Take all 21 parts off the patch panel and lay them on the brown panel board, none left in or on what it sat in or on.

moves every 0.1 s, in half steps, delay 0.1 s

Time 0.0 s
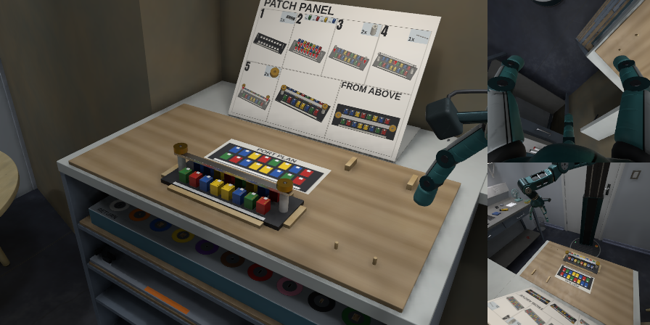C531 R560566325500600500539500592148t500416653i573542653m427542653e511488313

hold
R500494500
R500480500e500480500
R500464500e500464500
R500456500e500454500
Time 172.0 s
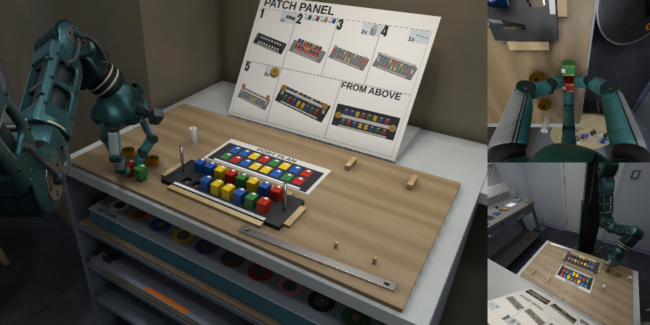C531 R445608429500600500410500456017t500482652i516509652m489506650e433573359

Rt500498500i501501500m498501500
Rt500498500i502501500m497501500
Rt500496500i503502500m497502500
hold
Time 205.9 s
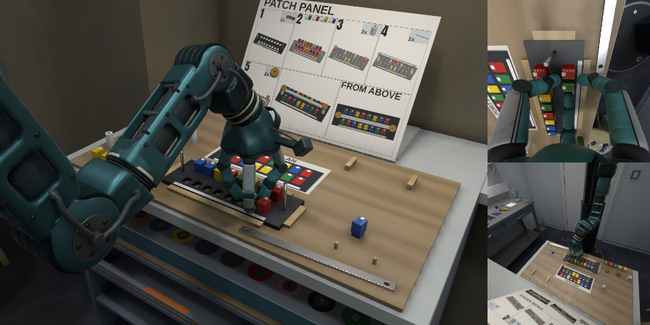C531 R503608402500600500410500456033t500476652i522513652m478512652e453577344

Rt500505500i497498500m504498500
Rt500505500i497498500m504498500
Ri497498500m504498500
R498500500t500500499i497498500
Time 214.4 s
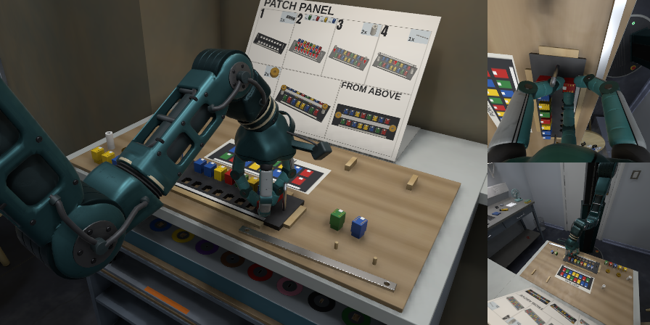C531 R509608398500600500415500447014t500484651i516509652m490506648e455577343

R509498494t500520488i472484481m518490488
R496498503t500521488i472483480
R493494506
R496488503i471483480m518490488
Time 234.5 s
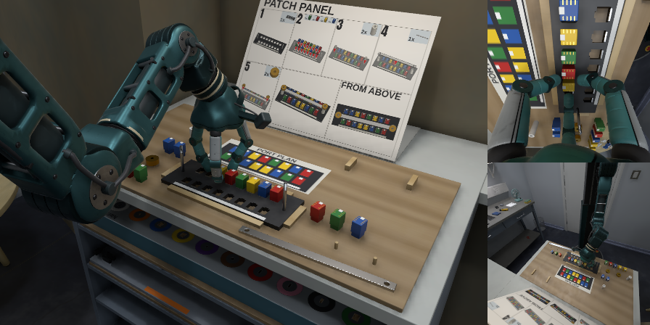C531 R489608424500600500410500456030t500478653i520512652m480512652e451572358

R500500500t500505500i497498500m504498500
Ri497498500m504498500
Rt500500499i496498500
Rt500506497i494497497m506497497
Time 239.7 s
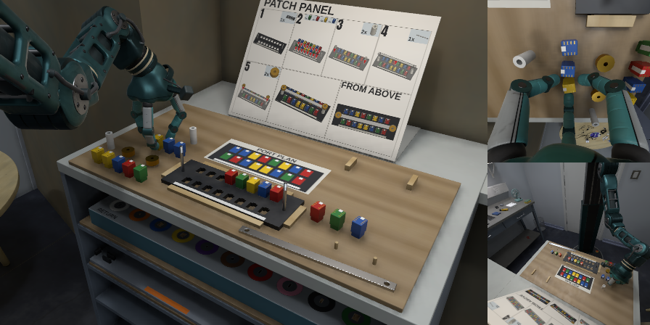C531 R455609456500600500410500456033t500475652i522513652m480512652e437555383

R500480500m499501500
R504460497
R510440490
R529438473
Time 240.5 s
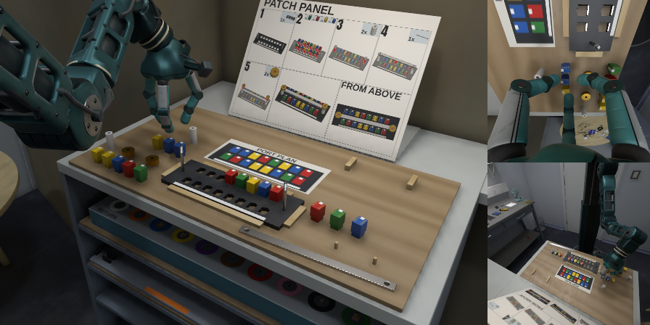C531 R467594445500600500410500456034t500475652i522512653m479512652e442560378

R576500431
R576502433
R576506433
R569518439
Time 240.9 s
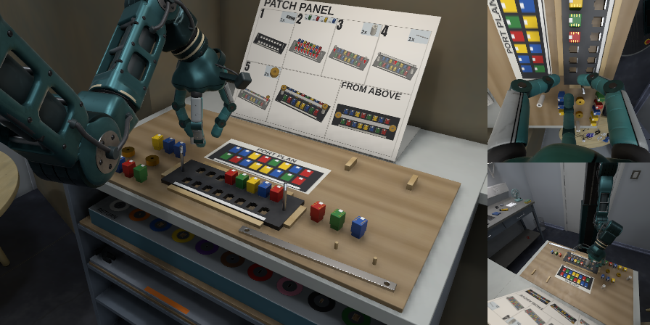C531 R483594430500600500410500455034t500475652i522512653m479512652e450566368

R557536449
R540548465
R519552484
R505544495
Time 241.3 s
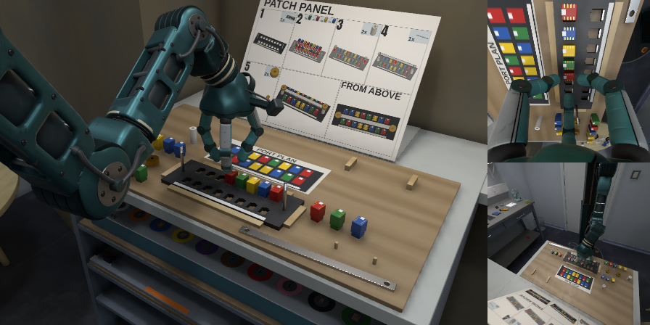C531 R494602421500600500410500455034t500475652i522512653m479512652e453571359

R500530500
R500516500
hold
hold
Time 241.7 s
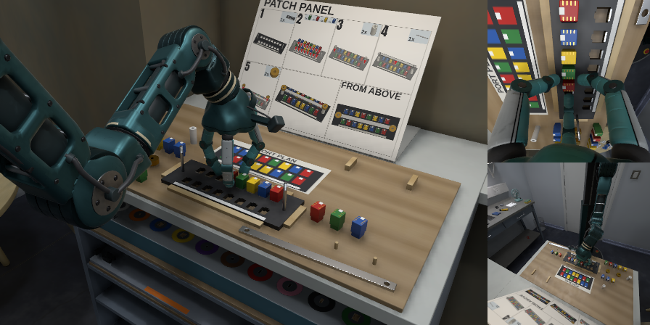C531 R494608420500600500410500455034t500475652i522512653m479512652e453572356

hold
R498500502t500505500i495497500m504498500
hold
Rt500505500i495497500m504498500
Rt500505500i496498500m504498500
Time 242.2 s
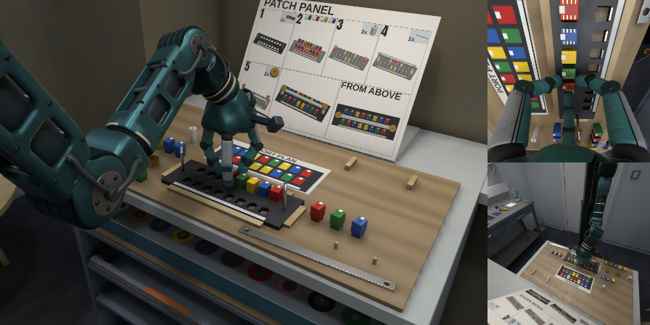C531 R494608421500600500410500456026t500479652i518510653m481511652e453572356

Rt500501500i498499499m501500500
Rt500509496i486492493m512493494
Rt500518490i476486484m522487486
Rt500522487i472484480m525486482
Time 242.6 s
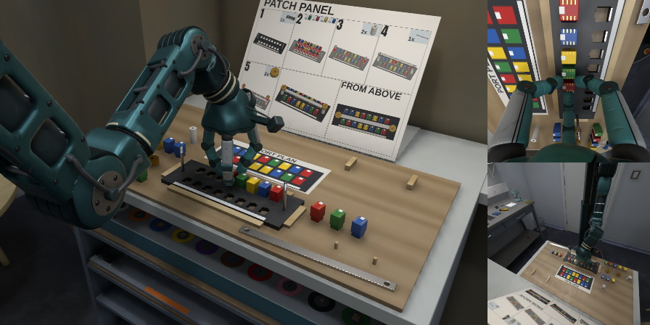C531 R494608420500600500410500456017t500482652i516509652m488507650e453572356

R504498497t500519490i476486484m516491489
R514498491t500515492i480488487m512493492
R518498488t500516491i478487485m513492491
R520498488t500519490i475485483m517490488
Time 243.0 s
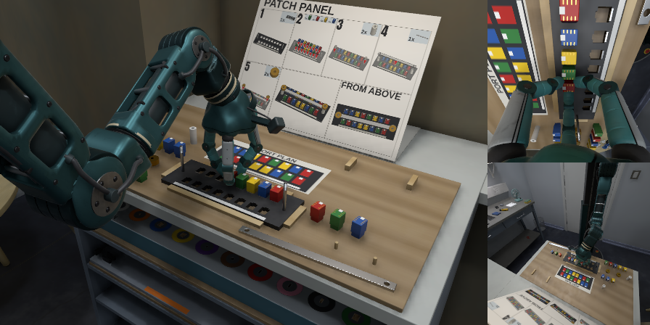C531 R495608420500600500411500455015t500482651i515509652m490506648e453572356

R509498494t500523487i471483479m520488486
R496498503t500525485i469481475m523487483
R493494506i469481475
R496488503m521488484
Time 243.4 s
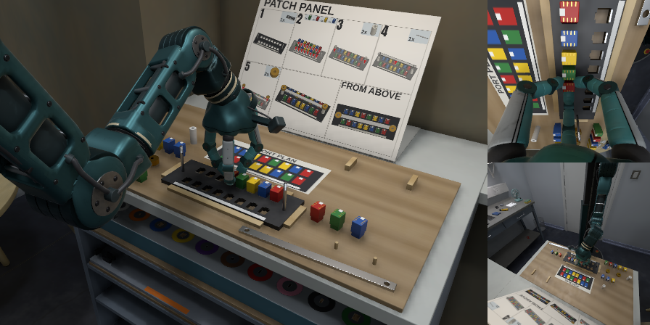C531 R494608420500600500410500455014t500483651i515509652m491505648e453572356

R498486500t500519489i475484482m515491490
Rt500517491i478486485m512493493
R496500501i478485485
Ri478485484m513492492
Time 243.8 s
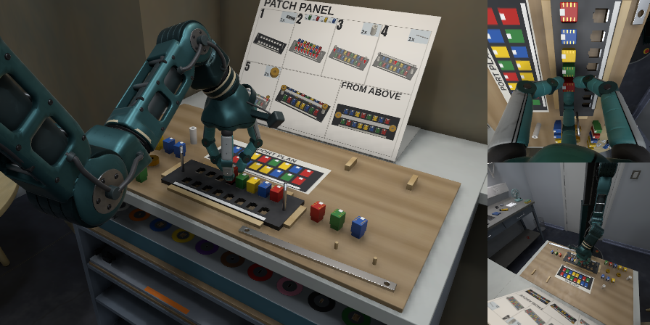C531 R494606420500600500410500456014t500483651i515509652m490506648e453572357

R500500500i478485485
R500492500t500514493i481487488m510494495
R502478500t500512494i484488490m507496496
R491462508t500511495i486489491m506497497
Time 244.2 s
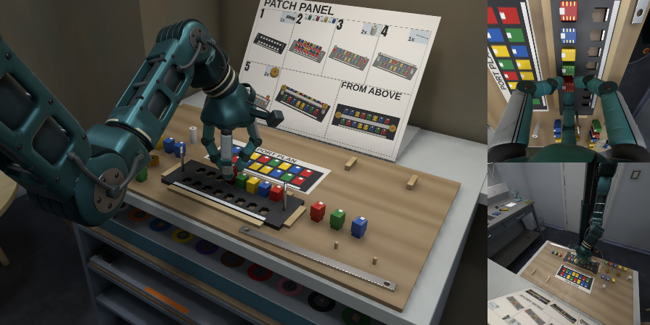C531 R494605420500600500410500456015t500482651i515509652m490506649e453572357

R474448524t500510495i487490492m505497498
R452454543i488490492m504498498
R433472559t500509496i489490493m503498499
R420490568i489490493
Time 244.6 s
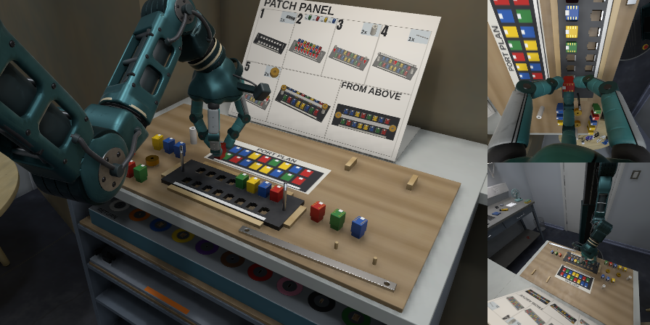C531 R487595427500600500410500456016t500482651i515509652m489506649e452569363

R417496570i490490494m503498499
R419500570i490490494m502498499
R421500570i490490494
R421502570i490490494
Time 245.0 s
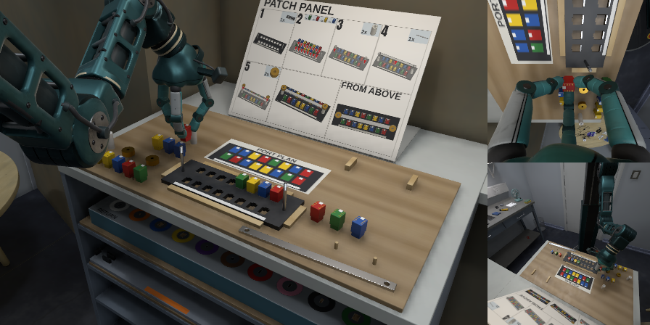C531 R469595442500600499410500456016t500482652i515509652m489506650e445563373

R419502570i489489493m504497498
R424514565i490490493m503498498
R436534554t501510495i488489492m504497497
R457548538t501511494i487488491m506496496
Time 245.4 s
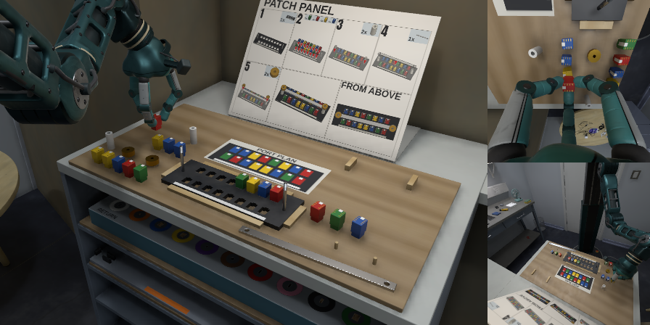C531 R453597457500600499410500456016t500482652i515509652m489506650e437554384

R479552519t501512494i486487491m507496496
R495546505i486487491m506496497
R500532500t501512495i487487491
R500518500t501510496i489489493m503498499
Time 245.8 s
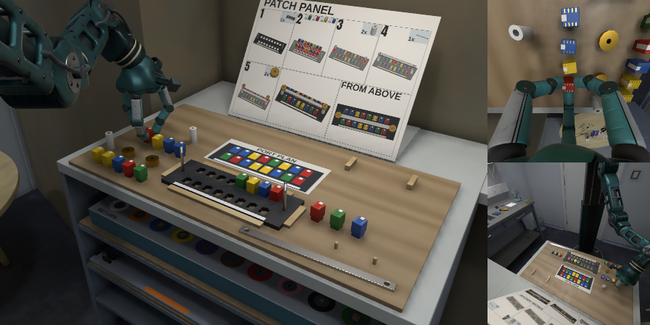C531 R449607461500600499410500456015t500482651i515509652m489506649e434550387

Rt501508496i491490494m500499500
Rt501509496i490489494m501499500
Rt501510495i489488492m503497498
Rt501512495i487488492m505496497
Rt500506498i493493497m503498499
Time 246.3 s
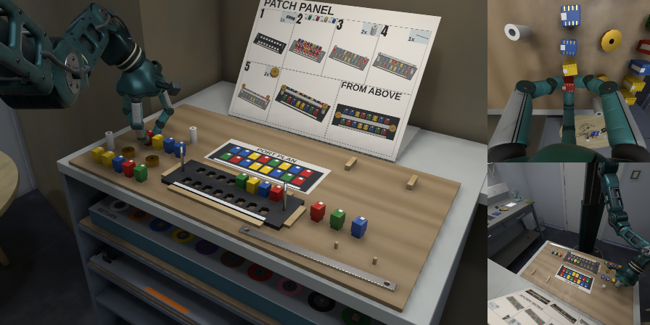C531 R448608461500600500410500456016t500482651i515509652m489507650e434550387

Rt500499500i500500501m500500501
Ri501500500m499501500
Rt500498500i501501500m498501500
Rt500498500i502501499m497502500
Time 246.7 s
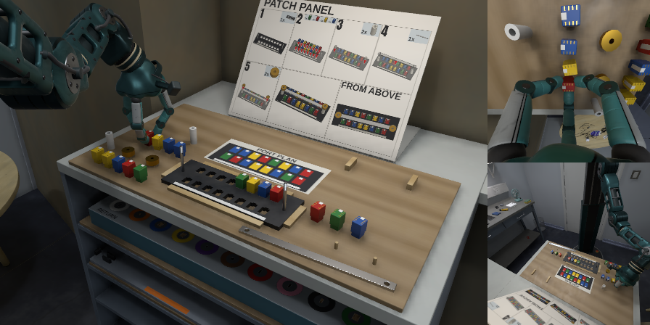C531 R448608461500600500410500456018t500480652i516509653m488507650e434550387

Rt500498499i502501499m497502500
Rt500497499i503502499m497502500
Rt500498500i503502500m496502501
Rt500498501i503502501m495503502
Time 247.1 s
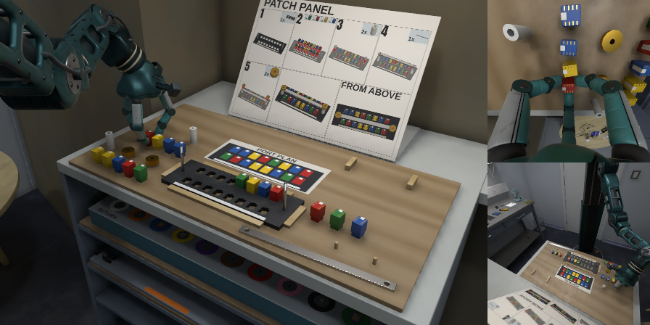C531 R449609461500600500410500456024t500478651i518511651m485508650e434550387

Rm495503502
R500492500t500499501m496502502
R500480500m497502501
R505460495
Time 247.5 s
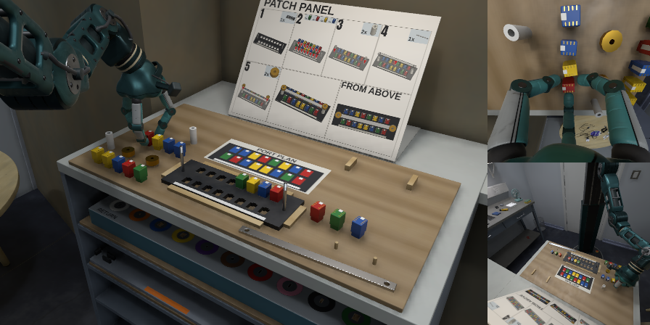C531 R449608461500600500410500456031t500476652i521512652m480512652e434550387

R512438489
R531438473
R555456452
R575476437
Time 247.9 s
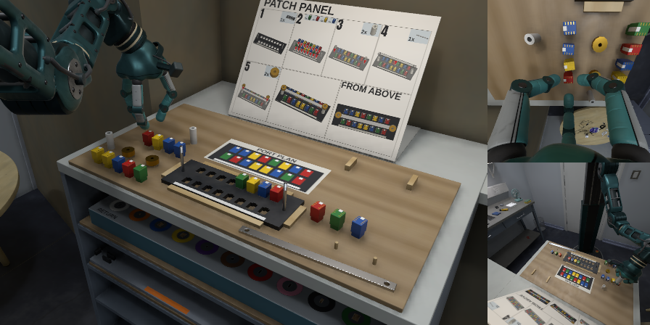C531 R452597458500600500410500455033t500475652i521512652m478513652e436552385

R580490432
R582498432
R582502432
R580500432500502498500
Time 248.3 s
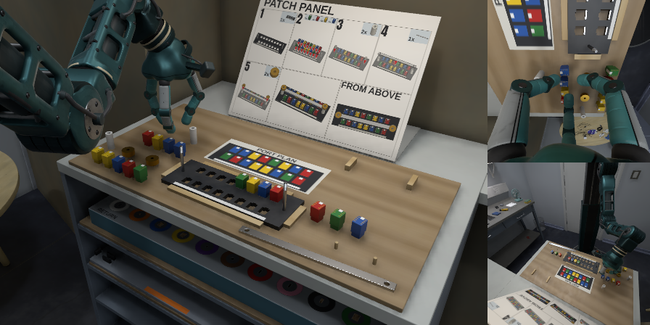C531 R468594444500600500410500456033t500475652i521512652m478513652e444561375

R580500432
R580502432
R580506432
R573516438
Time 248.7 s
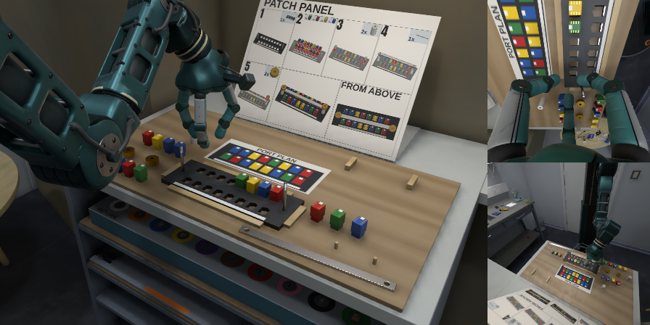C531 R485594429500600501410501456033t500475652i521512652m478513652e451567366

R561534449
R542548465
R521554483
R505544495
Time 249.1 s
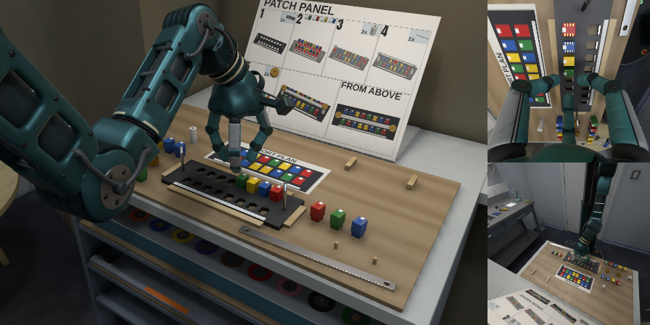C531 R498601418500600500410500456033t500475652i521512652m478513652e455571357

R500530500
R500516500
R500506500
hold
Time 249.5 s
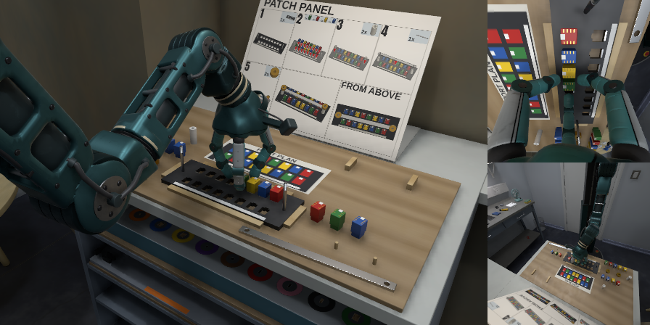C531 R499608417501600500410501456033t500475652i521512652m478513652e454573355

hold
Rt500505500i496498500m504498500
R500502500
Rt500505500i496498500m504498500
Rt500505500i496498500m504498500
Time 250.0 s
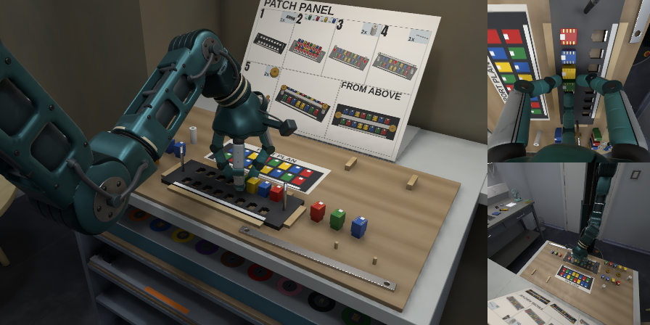C531 R499608417501600500410501456027t500479652i519511652m481511652e454573355

Ri496498500m504498500
Rt500506497i492496496m507496496
Rt500516491i479488487m519489488
R498500500t500523486i471483479m526485481
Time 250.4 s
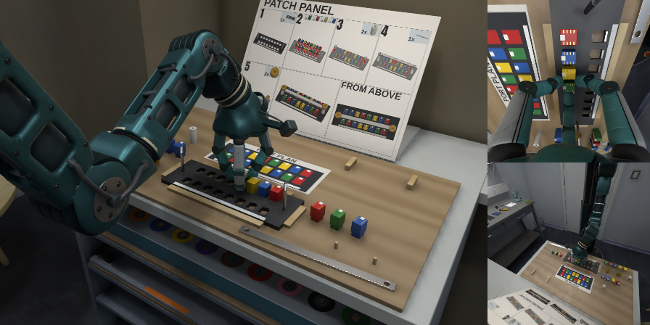C531 R499608417501600500410501456020t500482653i517510653m486508652e454573354

R504498497t500521488i474485482m520488486
R512498489t500521488i473484481
R518496486t500519489i476486483m517490488
R520496486t500521488i473484481m520488486
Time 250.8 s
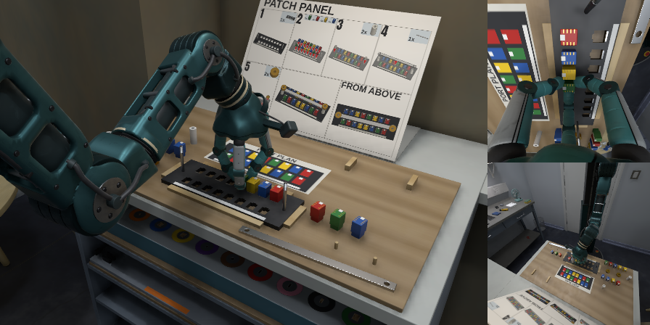C531 R499608417500600501410500456015t500483651i515509651m489506649e454573354

R509498494t500522487i473484480
R496498503t500523487i472483479m520488486
R493494504i472483479
R496488501t500523486i472483478
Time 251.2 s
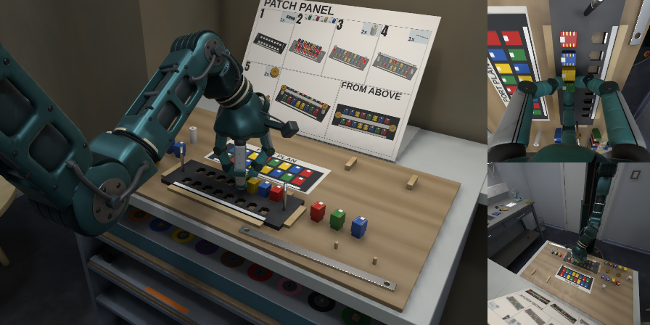C531 R500608417500600500410500456014t500483651i515509651m490506648e454573354

R498488500t500518490i478486485m514492492
Rt500516492i480487487m512493494
Rt500516491i479487486m512493493
R498498500i479487486m513492492
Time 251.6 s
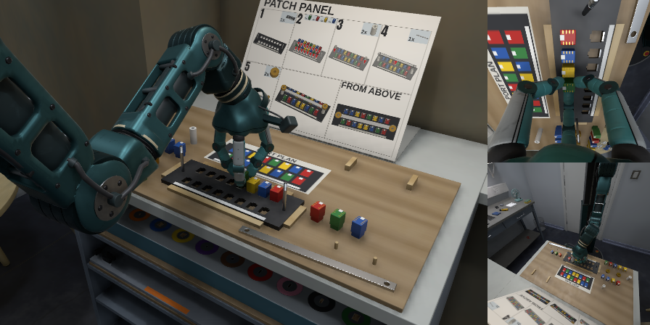C531 R499606417501600500410501456015t500483651i515509651m490506649e454573355

Ri480487487
R500500500i480487487m513493492
R502492500t500514493i483488489m510494494
R500478500t500512494i485489491m507496496
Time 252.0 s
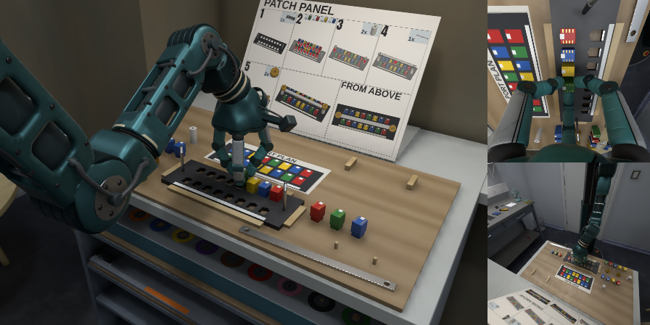C531 R499606417501600500410501456015t500483651i515509651m490506649e454573355

R489462508t500511495i487490492m506496497
R470450525t500510496i488491493m505497498
R450454543i489491493m504497498
R430472557t500510496i489491494
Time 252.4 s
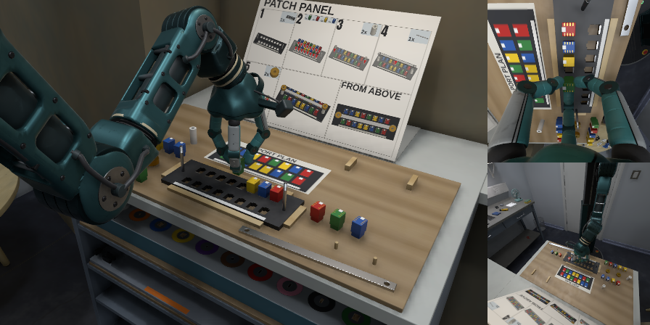C531 R496598419501600500410501456016t500482652i516509652m489506649e454571358

R418490568i489491494m504497498
R415498571i489491494
R414500569i489490493
R416500568i489490493
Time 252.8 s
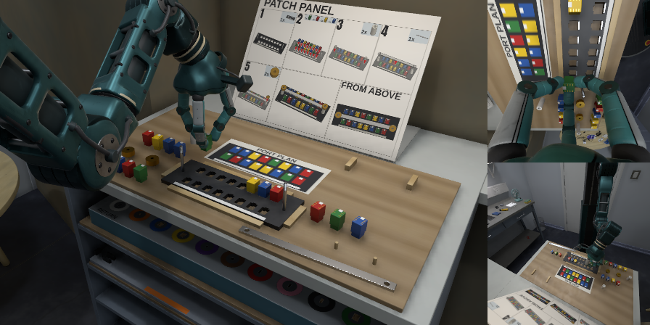C531 R480595433501600500410501456016t500482652i516509652m489506650e449566368

R416500568500498502500i489490493
R417498570t500510495i489490493m505497497
R415500571t500511495i488489493m506496497
R414502569t501512494i487488491m507495496
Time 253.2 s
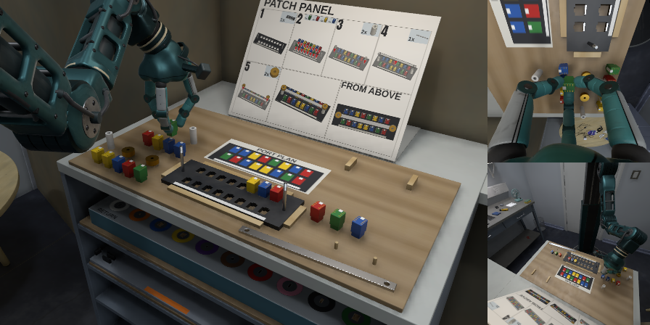C531 R462595448500600500410500456016t500482652i516509652m489506650e441559379

R421514563i486488491
R434532555i487488491
R453548538i487488491
R477554519i487488491
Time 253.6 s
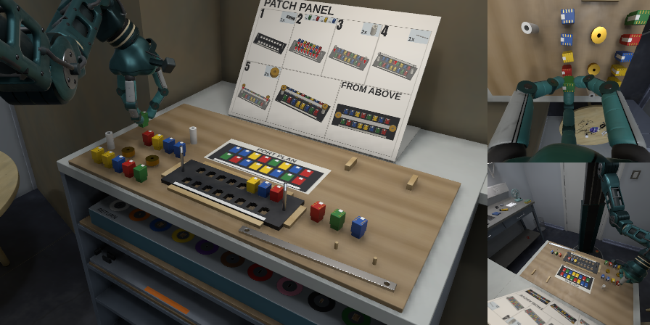C531 R445599462500600499410500456016t500483652i516509652m489506650e433547389

R495548505i487488491
R502534500t501512494i487488491
R502518500t501512494i487488492m506496496
Rt501512494i487488492
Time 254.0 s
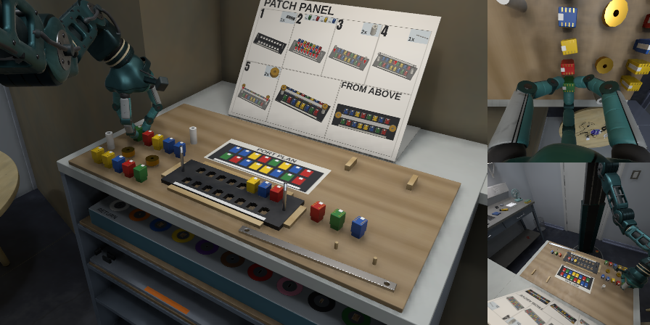C531 R442608465500600500410500456016t500483652i516509651m489506650e431543392

Rt501512494i487488492m506496497
Rt501512494i487488491m506496497
Rt501512494i487488492m506496497
Rt500506497i493494496m503498498
